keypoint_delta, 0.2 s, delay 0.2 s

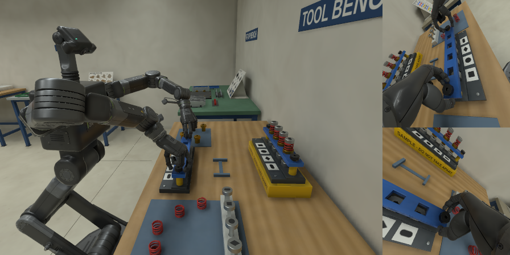R -66 418 696, 0 100 0, 98 0 -19, 42, tips 16 18 124, 23 75 126, 6 75 125, -10 40 66, -21 39 60. L -41 418 1020, 0 100 1, -30 -1 96, 42, tips 15 -18 124, 24 -75 125, 6 -75 125, -10 -40 66, -22 -39 60. Base. Camera 1359, -1 35 94, 100 4 0

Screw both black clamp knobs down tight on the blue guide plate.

R500501498499499465502500537t500500500i500500500m500500500r500500500l500500500 L499500499472500480528500517t500500500i500500500m500501500r500500500l500500500 B500500500
